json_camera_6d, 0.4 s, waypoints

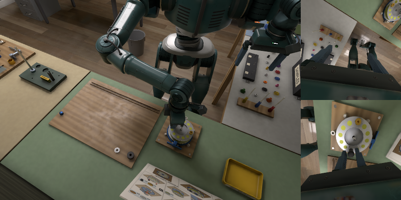R 92 92 677, -3 58 81, -2 81 -58, 26. L 381 -130 601, -2 58 81, -98 -17 10, 110. Base. Camera 681, 2 -58 -81
{"right": {"position": [0.092, 0.092, 0.677], "rotation": [0.999, 0.032, 0.009, -0.021, 0.814, -0.580], "gripper": 0.026}, "left": {"position": [0.381, -0.130, 0.601], "rotation": [-0.193, 0.794, -0.576, -0.981, -0.169, 0.095], "gripper": 0.110}, "base": [0.000, 0.000, 0.000]}

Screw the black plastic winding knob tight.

{"right": {"position": [0.092, 0.092, 0.677], "rotation": [0.999, 0.033, 0.008, -0.023, 0.814, -0.580], "gripper": 0.010}, "left": {"position": [0.381, -0.130, 0.602], "rotation": [-0.193, 0.794, -0.576, -0.981, -0.169, 0.095], "gripper": 0.110}, "base": [0.000, 0.000, 0.000]}
